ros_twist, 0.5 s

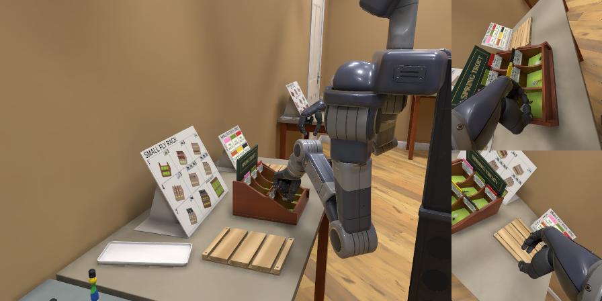R 416 -499 216, 0 1 -100, 91 42 0, 24, tips 15 27 124, 24 66 125, 7 66 125, -10 40 66, -21 39 59. L 344 -87 67, 14 12 -98, -64 77 0, 0, tips 17 -37 106, 19 -53 108, 7 -44 65, -10 -41 59, -21 -41 53. Base. Camera -114 1057 576, 50 -82 -26, -85 -52 0

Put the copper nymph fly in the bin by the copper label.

right_twist: {linear: {x: 0.000, y: 0.000, z: 0.000}, angular: {x: 0.00, y: 0.00, z: 0.00}}
right_gripper: {position: 0.024}
right_thumb: {thumb_x: 0.000, thumb_y: 0.000, thumb_z: 0.000}
right_index: {index_x: 0.000, index_y: 0.000, index_z: 0.000}
right_middle: {middle_x: 0.000, middle_y: 0.000, middle_z: 0.000}
right_ring: {ring_x: 0.000, ring_y: 0.000, ring_z: 0.000}
right_little: {little_x: 0.000, little_y: 0.000, little_z: 0.000}
left_twist: {linear: {x: -0.003, y: -0.001, z: -0.019}, angular: {x: 0.00, y: 0.00, z: 0.00}}
left_gripper: {position: 0.000}
left_thumb: {thumb_x: 0.000, thumb_y: 0.000, thumb_z: 0.000}
left_index: {index_x: 0.000, index_y: 0.000, index_z: 0.000}
left_middle: {middle_x: 0.000, middle_y: 0.000, middle_z: 0.000}
left_ring: {ring_x: 0.000, ring_y: 0.000, ring_z: 0.000}
left_little: {little_x: 0.000, little_y: 0.000, little_z: 0.000}
cmd_vel: {linear: {x: 0.000, y: 0.000}, angular: {z: 0.000}}
